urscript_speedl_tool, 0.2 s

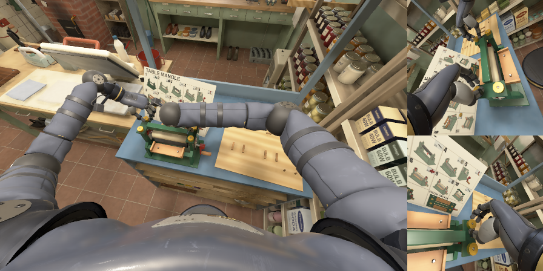R -41 526 367, 0 100 0, 61 0 80, 23, tips 13 28 124, 25 67 125, 5 66 124, -10 41 62, -22 40 55. L -264 523 416, 1 100 -1, -99 0 -13, 12, tips 28 -39 120, 24 -66 125, 5 -66 124, -10 -41 62, -21 -40 56. Base. Camera 746, 0 85 52, 100 0 0

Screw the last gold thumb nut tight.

speedl(in_tool([0.000, 0.000, 0.000, 0.00, 0.00, 0.00]), a=5) # right
rq_move(148) # right
set_thumb([0.005, -0.010, -0.001]) # right
set_index([-0.003, 0.010, -0.002]) # right
set_middle([0.005, 0.010, 0.001]) # right
set_ring([0.000, 0.000, 0.000]) # right
set_little([0.000, 0.000, 0.000]) # right
speedl(in_tool([0.000, 0.000, 0.000, 0.00, 0.00, 0.00]), a=5) # left
rq_move(139) # left
set_thumb([-0.037, 0.041, -0.001]) # left
set_index([0.000, 0.000, 0.000]) # left
set_middle([0.003, -0.010, 0.002]) # left
set_ring([0.000, 0.000, 0.000]) # left
set_little([-0.004, 0.000, 0.004]) # left
set_base([-0.002, 0.000, 0.00])
